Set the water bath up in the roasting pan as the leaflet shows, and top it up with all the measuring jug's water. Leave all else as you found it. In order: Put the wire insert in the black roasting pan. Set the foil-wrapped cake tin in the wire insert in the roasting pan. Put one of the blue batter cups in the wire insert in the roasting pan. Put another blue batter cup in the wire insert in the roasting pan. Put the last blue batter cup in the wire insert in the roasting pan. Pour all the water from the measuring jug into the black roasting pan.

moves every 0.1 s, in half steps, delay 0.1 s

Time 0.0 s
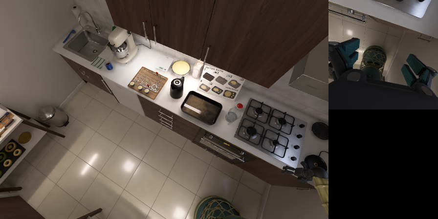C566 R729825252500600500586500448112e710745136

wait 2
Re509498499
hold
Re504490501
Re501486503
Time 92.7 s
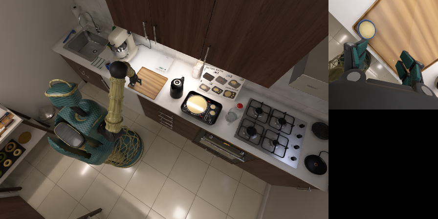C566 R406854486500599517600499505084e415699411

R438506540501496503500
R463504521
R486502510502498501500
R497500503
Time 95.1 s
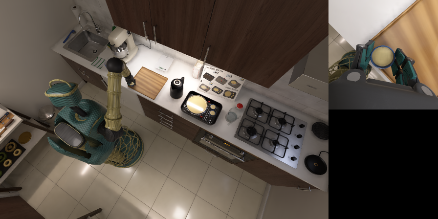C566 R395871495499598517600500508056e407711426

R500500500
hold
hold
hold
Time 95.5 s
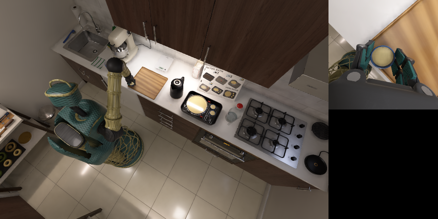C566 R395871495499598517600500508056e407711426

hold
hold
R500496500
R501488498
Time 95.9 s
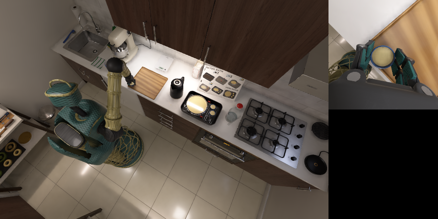C566 R395871495499598517600500508056e407711426

R501470496e513482479
R504450495
R510436491
R515430488500502500500
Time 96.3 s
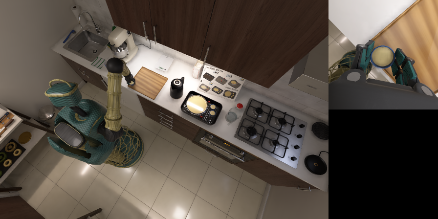C566 R396863494499598518600500508056e410705419

R524438481
R537450472500504500500
R556464464500506500500
R570478454498506499500
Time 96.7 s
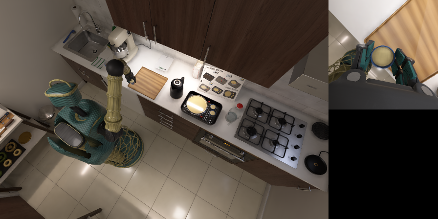C566 R402851489499598518600500505056e416697408

R581488447498508499500
R587494443500510500500
R590496442500510500500e557490450
R592496440498508499500
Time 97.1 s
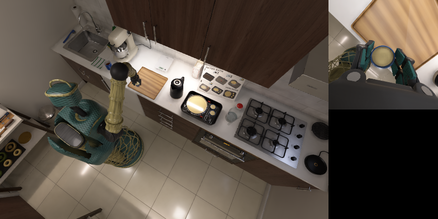C566 R418849479500598518600500500056e424695400

R592498440498508499500
R592498440498510499500
R590498440499510497500
R590496442501510498500
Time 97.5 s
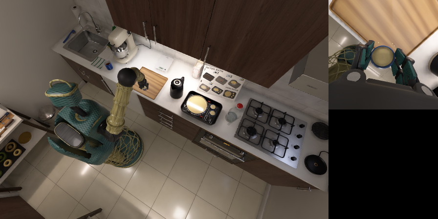C566 R437849466500598518600501493056e437693388

R592496440501510498500
R592496440499510497500
R594496441498510499500
R591496442498510499500e548508438
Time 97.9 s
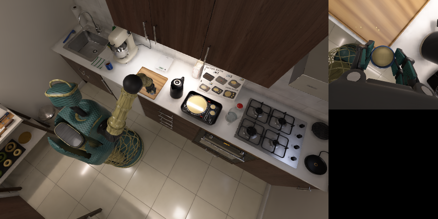C566 R460848451502598518599500485056e450693372

R593498443499510497500e544508439
R593496443499512497500e539508441
R593494443499512497500e534508442
R593496443500512500500e532510443
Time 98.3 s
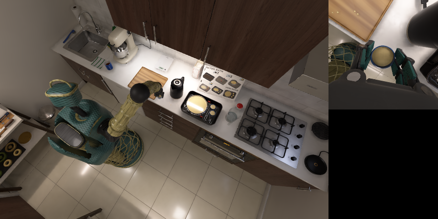C566 R480848438503598517597501477056e460695357

R593496445500514500500e531512445
R594494447499514497500e531514447
R594496447499514497500
R596496448499514497500
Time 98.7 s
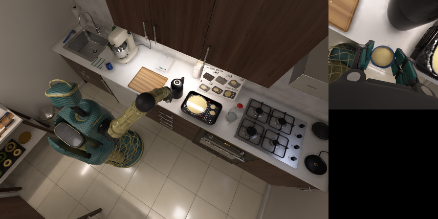C566 R500847426505598517595501468056e468699344

R598496449499514497500
R597496451499514497500
R596496452500516500500
R598496455500516500500e530528462
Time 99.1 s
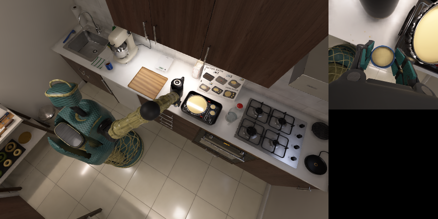C566 R521847415507598516591501458056e474704334

R599498458499516497500e530530468
R599500458499516497500e529530476
R600498462501516498500
R601498463501516498500
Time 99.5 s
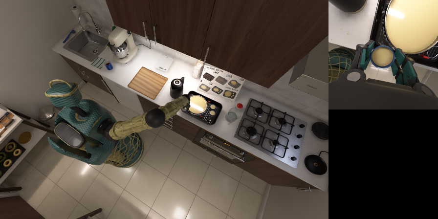C566 R540847406508599515586501449056e479709328

R601500465499516497500
R600502466499516497500
R602500467501516498500e534542493
R602500467501516498500e535546491
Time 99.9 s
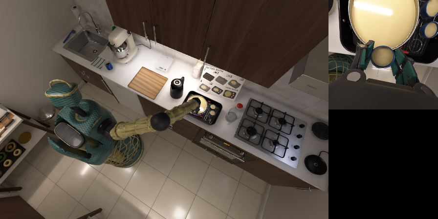C566 R565848397510599514578501438056e488720325

R600502466501516498500e534548499
R597502470501516498500e534548505
R587508475499514497500e530546510
R571516478499512497500
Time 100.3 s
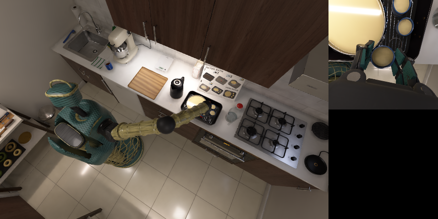C566 R587849389511599512570501429056e496731325

R544528488
R523540495501504498500
R508548501
R499548502
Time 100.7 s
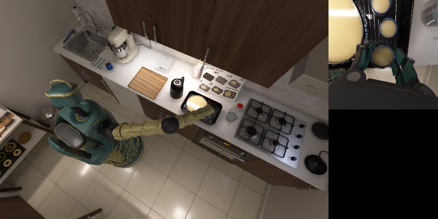C566 R597857386512599512566501425056e500739328

R495542503
R493534502
R495528503
R495524503
